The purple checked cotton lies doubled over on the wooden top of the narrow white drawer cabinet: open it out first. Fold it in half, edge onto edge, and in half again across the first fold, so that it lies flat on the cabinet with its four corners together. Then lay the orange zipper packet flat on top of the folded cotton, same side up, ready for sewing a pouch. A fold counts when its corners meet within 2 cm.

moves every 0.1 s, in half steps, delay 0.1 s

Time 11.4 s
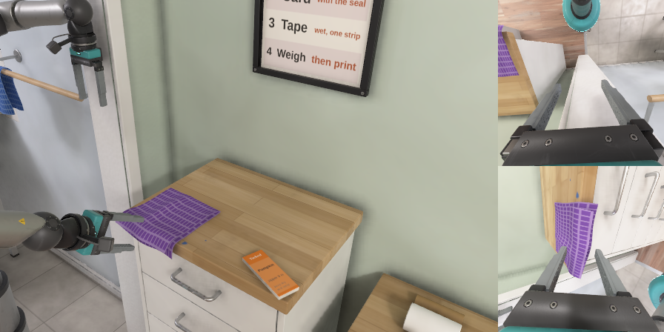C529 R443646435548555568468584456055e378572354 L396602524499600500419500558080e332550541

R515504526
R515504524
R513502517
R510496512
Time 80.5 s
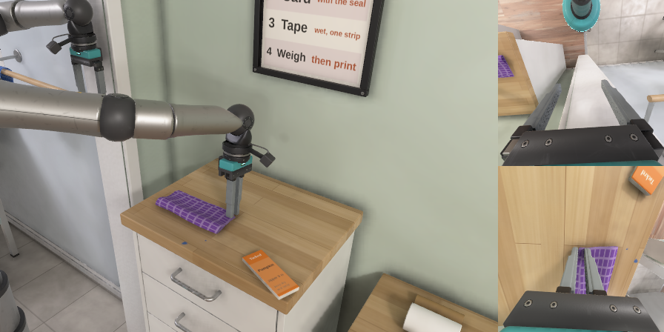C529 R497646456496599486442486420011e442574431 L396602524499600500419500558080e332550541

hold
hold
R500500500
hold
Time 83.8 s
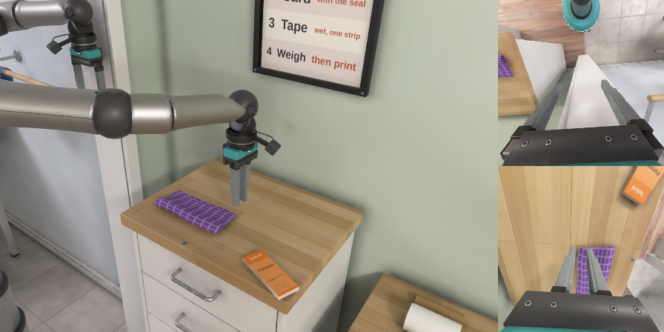C529 R501637454501600495439496421024e443570424 L396602524499600500419500558080e332550541

R530498410486518480536
R531498407486520480500
R531498407486520480500
R531498407486518480500
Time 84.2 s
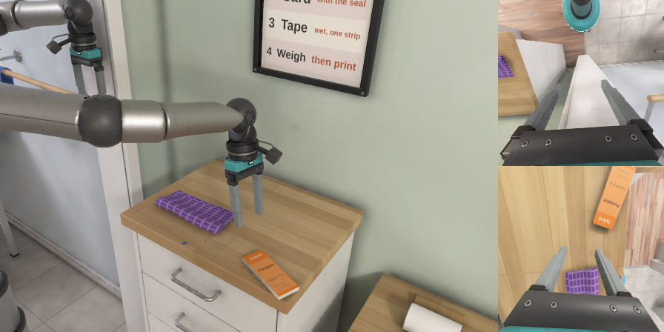C529 R507636435513598485429498430060e442569412 L396602524499600500419500558080e332550541

R528498412485518482500
R526496420487518483500
R520496437491514486500
R514498456494508490500
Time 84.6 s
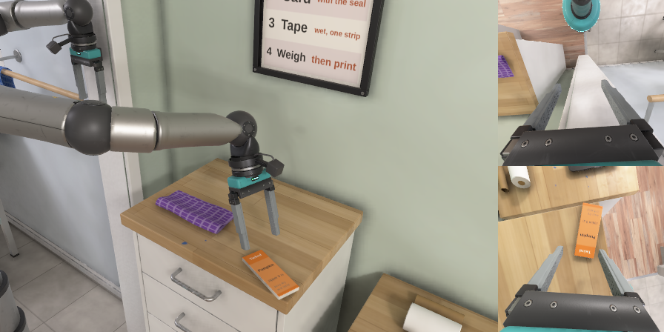C529 R513636416522593472419502441069e440568405 L396602524499600500419500558080e332550541

R507500479
R502500492498502500500
hold
hold
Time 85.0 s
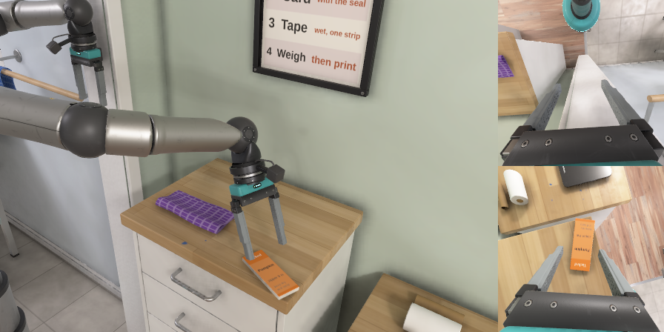C529 R515636410525592468417503444069e439568403 L396602524499600500419500558080e332550541

R503514495502500500500
R506526491
R507534487503502503500
R507534487503502503500
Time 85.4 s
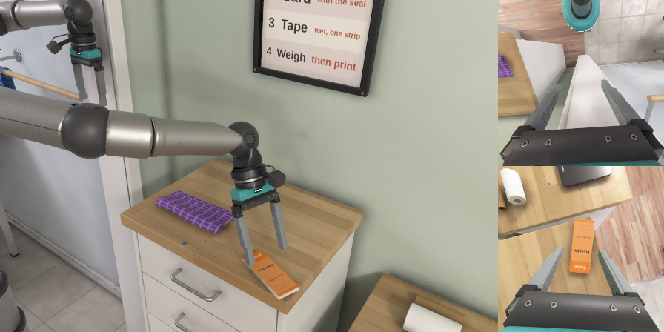C529 R516638409525592469417503444069e439569404 L396602524499600500419500558080e332550541

R505532489503500503500
R504526491504500501500
R504514493
hold
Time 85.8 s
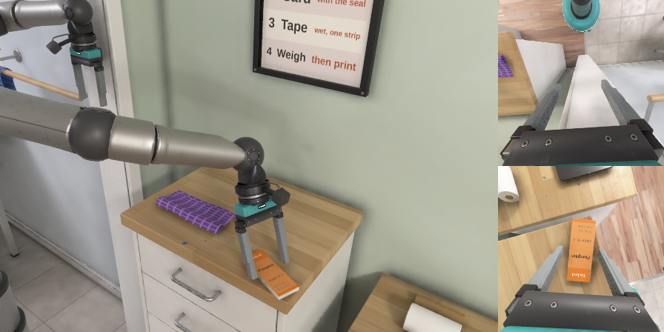C529 R517645406523593471416503445069e440572408 L396602524499600500419500558080e332550541

hold
R500500502500500500470
hold
hold
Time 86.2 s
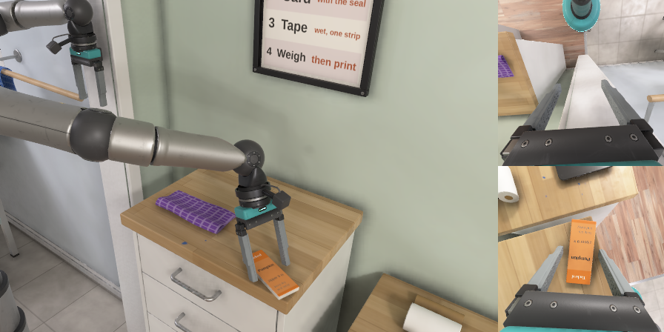C529 R517646406523593472416504445068e440573408 L396602524499600500419500558080e332550541

hold
hold
hold
hold
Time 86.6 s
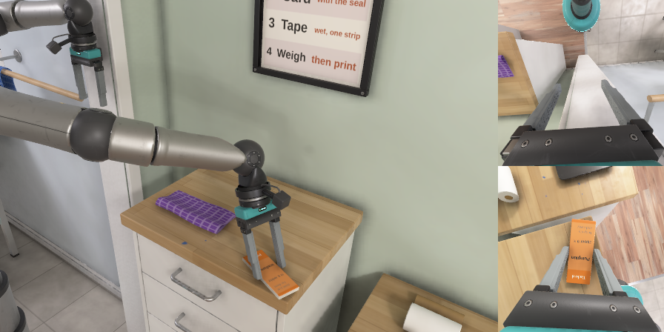C529 R517646406523593472416504445048e440573408 L396602524499600500419500558080e332550541

hold
hold
hold
hold
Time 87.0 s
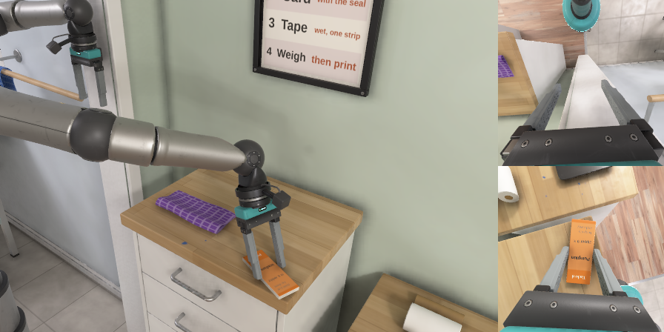C529 R517646406523593472416504445048e440573408 L396602524499600500419500558080e332550541

R498492502
R495480503
R487464503
R481454502
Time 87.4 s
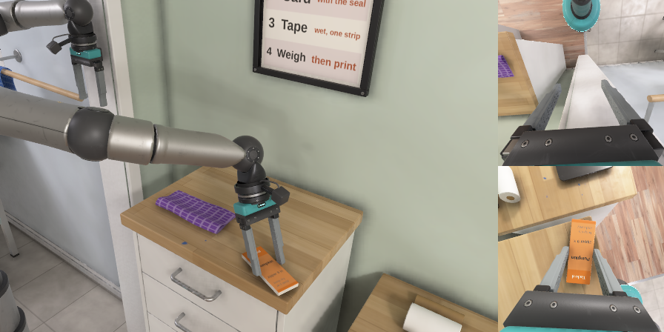C529 R516643406523593472417504445048e440572406 L396602524499600500419500558080e332550541

R487468501
R496490499
hold
hold
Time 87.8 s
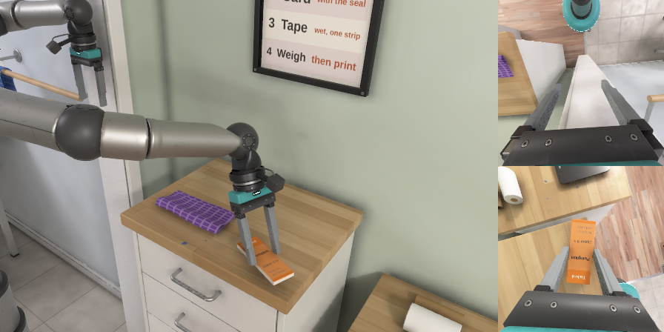C529 R514637406523593472416504445048e438569401 L396602524499600500419500558080e332550541

R485496519500496500500
R473492539500490500500
R460488559500486500500
R449488573500484502500
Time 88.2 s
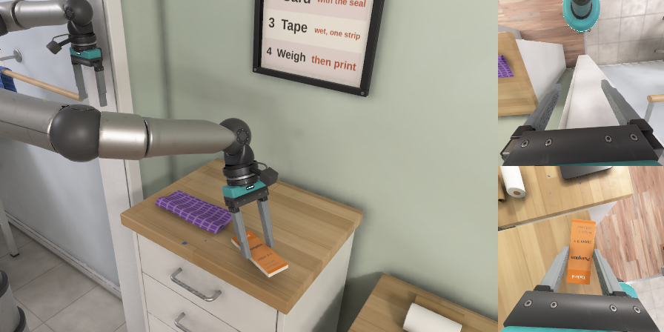C529 R510636412524593473419504441048e438568399 L396602524499600500419500558080e332550541

R443486580500482502500
R443486580500482500500
R443490580500482500500
R446494578500484502500
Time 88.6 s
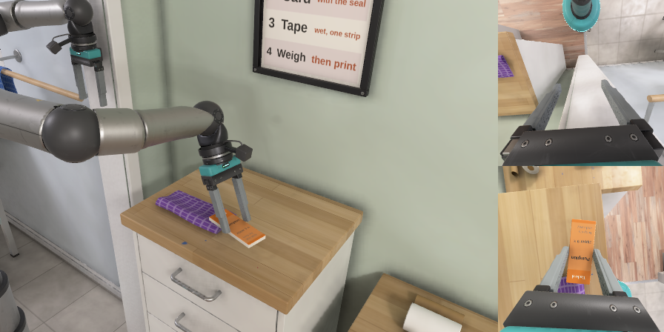C529 R498633430528593476428504431048e436567396 L396602524499600500419500558080e332550541

R448502575502486502500
R452508569502488500500
R450510567500490500500e512500527
R450510567500490502500e513498534
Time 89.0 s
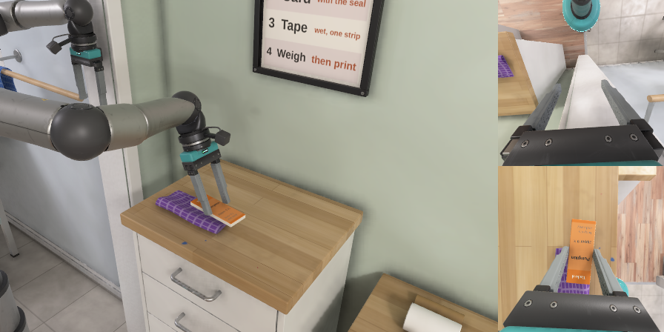C529 R487634446530593479435504424048e438568399 L396602524499600500419500558080e332550541

R452510569500490500500
R455512564500490500500
R467514548500492500500
R478516532
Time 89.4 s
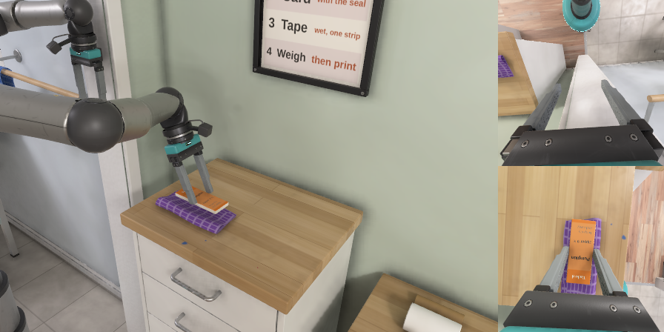C529 R477636460532593481441504419048e440568407 L396602524499600500419500558080e332550541

R488522518502498502500
R494524507
R498524500
R500524500
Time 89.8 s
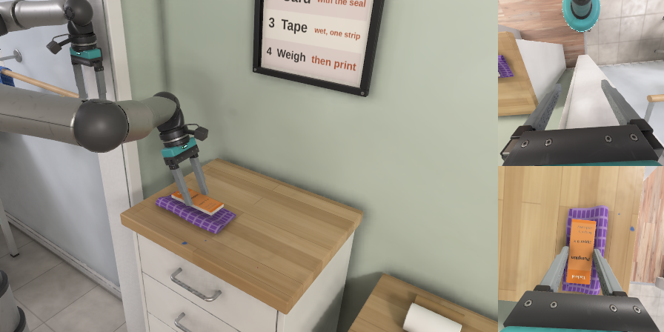C529 R475641463531593482442503418048e441570410 L396602524499600500419500558080e332550541

R500516500
hold
hold
hold
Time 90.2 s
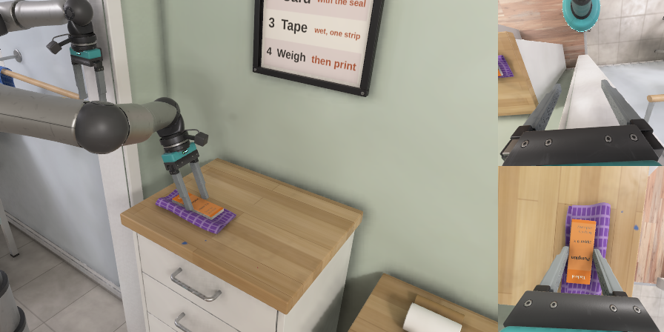C529 R475644463531593482442503418048e441571411 L396602524499600500419500558080e332550541

R500500500500500500512
hold
hold
R500502500
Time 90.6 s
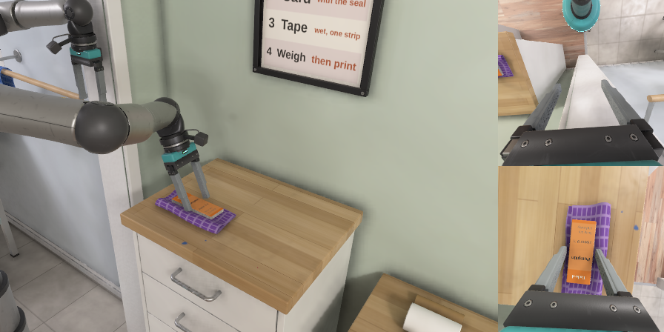C529 R475644463531593482442504418060e441571411 L396602524499600500419500558080e332550541

hold
R500496500
R500486500
R498464500
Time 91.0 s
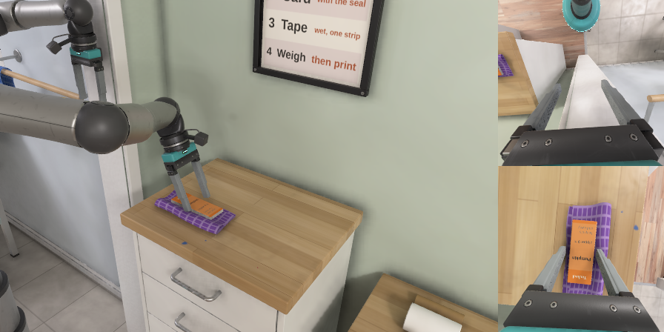C529 R475643463531593482442503418060e441571411 L396602524499600500419500558080e332550541

R498440502
R495420503
R493406505
R493406505498500500500
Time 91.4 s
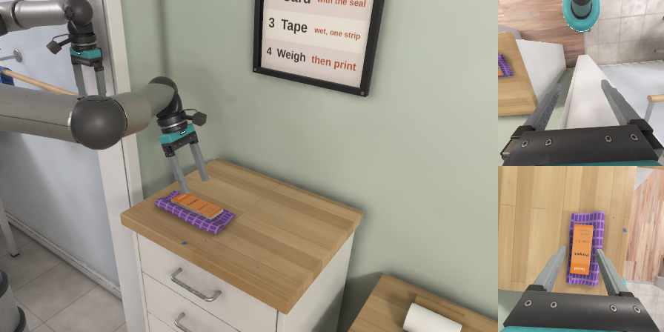C529 R474629464531593482442504418060e441568409 L396602524499600500419500558080e332550541

R493414505
R493442505
hold
R500496500
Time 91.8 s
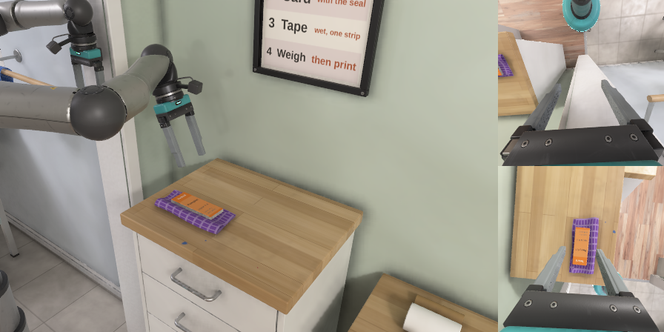C529 R472614465531593482443503418060e441564410 L396602524499600500419500558080e332550541

hold
hold
hold
hold
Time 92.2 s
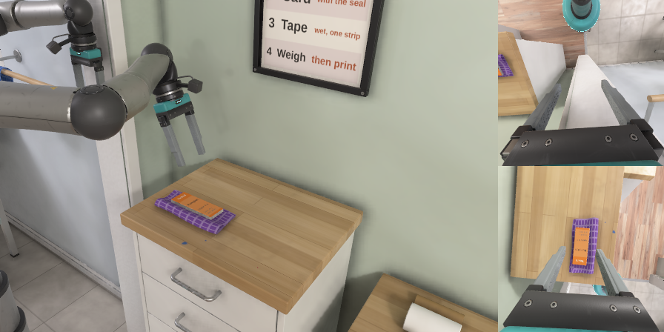C529 R472614465531593482443503418060e441564410 L396602524499600500419500558080e332550541

hold
hold
hold
hold
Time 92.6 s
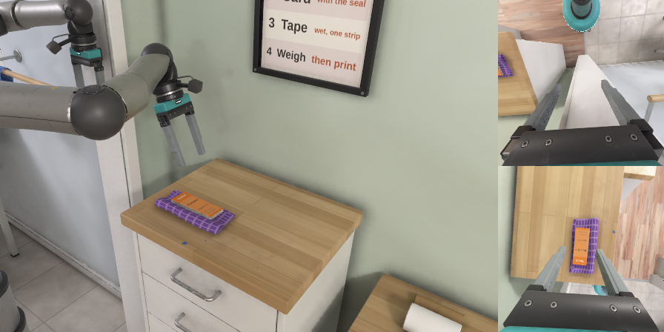C529 R472614465531593482443503418060e441564410 L396602524499600500419500558080e332550541

hold
hold
hold
hold
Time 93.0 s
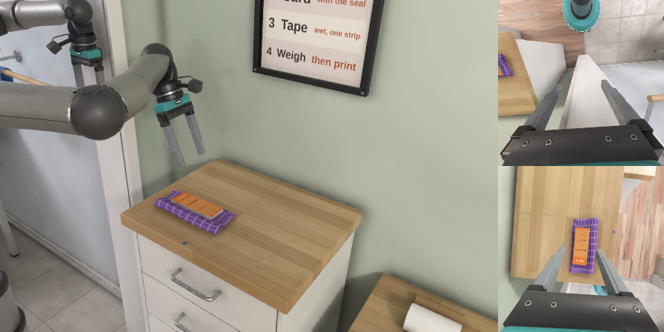C529 R472614465531593482443503418060e441564410 L396602524499600500419500558080e332550541

hold
hold
hold
hold
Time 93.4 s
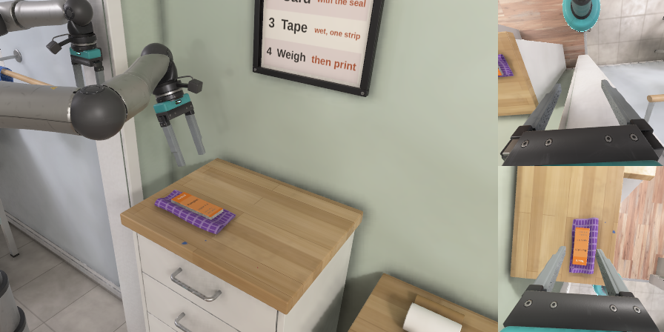C529 R472614465531593482443503418060e441564410 L396602524499600500419500558080e332550541

done
